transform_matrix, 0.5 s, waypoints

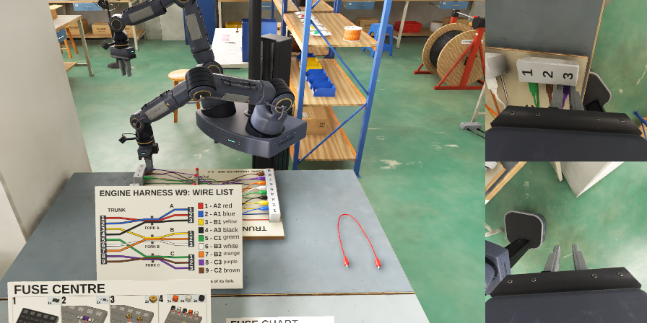R 304 -505 331, 0 0 -100, 26 -97 0, 23. L 473 -128 49, -1 1 -100, -71 -70 0, 11. Base. Camera 1146 1047 878, -62 -59 -52, -69 72 0
right matrix: 0.965 0.262 0.004 0.304 0.262 -0.965 0.004 -0.505 0.005 -0.003 -1.000 0.331; gripper: 0.023
left matrix: 0.703 -0.711 -0.011 0.473 -0.711 -0.703 0.013 -0.128 -0.018 -0.001 -1.000 0.049; gripper: 0.011
base: 0.000 0.000 0.000

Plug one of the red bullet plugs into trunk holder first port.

right matrix: 0.965 0.262 0.004 0.304 0.262 -0.965 0.003 -0.505 0.005 -0.002 -1.000 0.330
left matrix: 0.704 -0.710 -0.006 0.474 -0.710 -0.704 0.004 -0.128 -0.007 0.001 -1.000 0.054; gripper: 0.023
